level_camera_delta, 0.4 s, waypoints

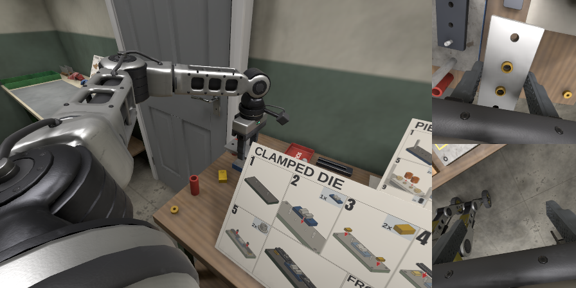R 493 151 -286, 0 100 0, 62 0 -79, 110. L 97 355 461, 1 100 0, -64 1 -76, 56. Base. Head 52 36. Camera 520, 0 58 81, 100 0 0

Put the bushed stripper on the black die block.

R500500499 L602544558500500501490 E500500
